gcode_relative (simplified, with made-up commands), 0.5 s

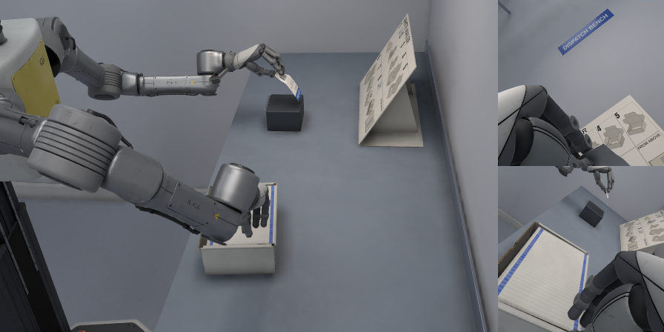R 573 -196 167, 2 7 -100, 23 97 7, 12, tips 16 37 134, 25 64 135, 7 65 135, -11 65 131. L 674 521 190, 82 -14 -56, -55 9 -83, 0, tips 17 -42 134, 25 -54 135, 6 -53 136, -11 -51 132. Base. Camera 631 -1181 988, -4 83 -56, 100 -1 -8

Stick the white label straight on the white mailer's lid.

T1 G91 G1 X0.0 Y-0.5 Z-0.1 A0.0 B0.0 C0.0 S11.6
T2 G91 G1 X-25.8 Y-111.7 Z7.1 A0.0 B-0.1 C1.1 S0.0
T2 M100 (thumb) 1.1 -5.6 -2.6
T2 M100 (index) -0.7 2.0 -0.7
T2 M100 (middle) 0.2 1.9 -0.9
